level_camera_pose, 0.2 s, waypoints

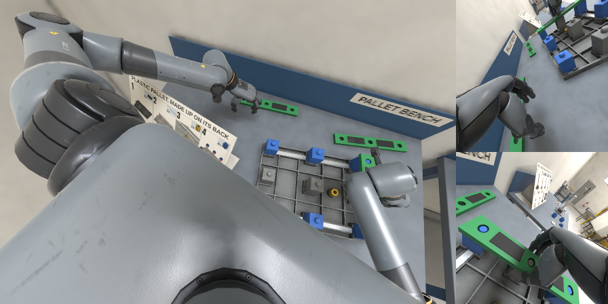R 480 588 86, -1 100 0, 98 1 -22, 42, tips 16 17 123, 26 75 124, 6 75 124, -13 42 57. L 66 584 421, 0 100 0, -100 0 -2, 57, tips 16 -10 124, 27 -83 125, 6 -84 125, -13 -40 66. Base. Head 36 68. Camera 687, 0 93 37, 100 0 0
R620647272499600500598501478042t500500500i500500500m500500500r500500500 L516646355500600500400500498057t500500500i500500500m500500500r500500500 B500500500 E500500

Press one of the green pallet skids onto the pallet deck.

R620646272499600500598501478027t504531492i499484497m500485496r500499500 Lr500500499
